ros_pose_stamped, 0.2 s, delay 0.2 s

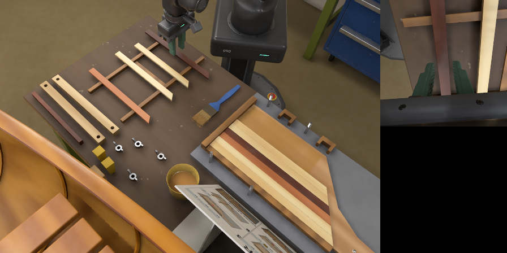R 259 -232 40, 0 0 -100, 81 -58 0, 28. Base. Camera 1040 -97 846, -52 -6 -85, -14 99 2
pose: {position: {x: 0.2592, y: -0.2317, z: 0.0400}, orientation: {x: -0.890, y: -0.456, z: -0.001, w: 0.002}}
gripper: {position: 0.0278}
base: {forward: 0.0000, left: 0.0000, turn_left: 0.000}

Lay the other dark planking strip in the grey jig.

pose: {position: {x: 0.2594, y: -0.2315, z: 0.0379}, orientation: {x: -0.890, y: -0.456, z: -0.001, w: 0.002}}
base: {forward: -0.0001, left: -0.0001, turn_left: 0.000}
